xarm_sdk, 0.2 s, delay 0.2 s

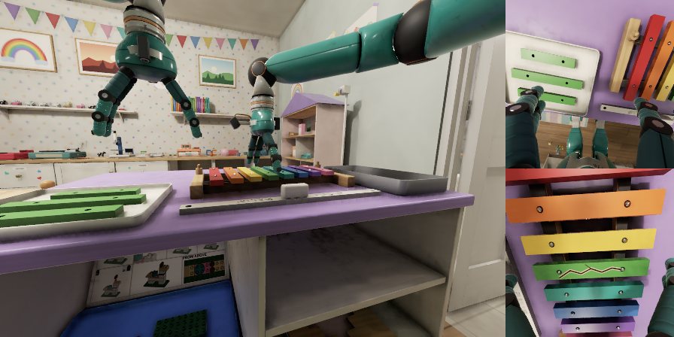R 570 -225 823, -1 0 -100, 99 -13 -1, 126, tips 0 -102 126, 12 102 129, -12 103 128. L 529 13 913, 0 0 -100, 0 -100 0, 126, tips 0 75 145, 12 -74 147, -12 -74 147. Camera 171 -35 882, 92 -38 -13, -38 -93 0
right.set_servo_cartesian([569.7, -225.3, 822.7, -179.7, 0.1, 82.4])
right.set_gripper_position(850)
right.move_thumb(0.0, -102.3, 125.6)
right.move_index(11.5, 102.1, 129.1)
right.move_middle(-11.5, 102.6, 128.3)
left.set_servo_cartesian([529.4, 13.3, 913.0, 180.0, 0.0, 0.1])
left.set_gripper_position(850)
left.move_thumb(0.0, 75.1, 145.4)
left.move_index(11.5, -74.1, 146.5)
left.move_middle(-11.5, -74.1, 146.5)

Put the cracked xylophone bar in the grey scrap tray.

right.set_servo_cartesian([570.0, -225.3, 812.0, -179.7, 0.1, 82.4])
right.move_thumb(0.0, -102.5, 125.4)
right.move_index(11.5, 102.2, 129.0)
right.move_middle(-11.5, 102.0, 128.6)
left.set_servo_cartesian([529.3, 13.4, 913.0, 180.0, 0.0, 0.1])
